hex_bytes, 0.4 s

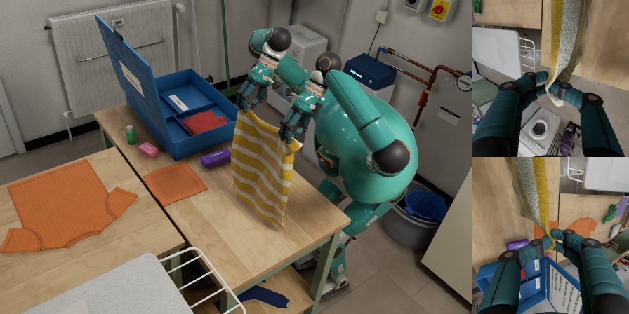R 63 742 1129, -39 87 -29, -69 -49 -54, 0, tips 0 -6 142, 12 7 144, -12 9 145. L 186 744 979, -39 87 -30, 69 50 53, 0, tips 0 7 141, 12 -11 146, -12 -9 144. Base. Camera 1925, 3 64 77, 100 -4 0

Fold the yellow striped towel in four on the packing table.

7E88116967007E085AFFF8008008008008008008007F77F280C7856A290682B851FFF800800800800800800800800800800800800
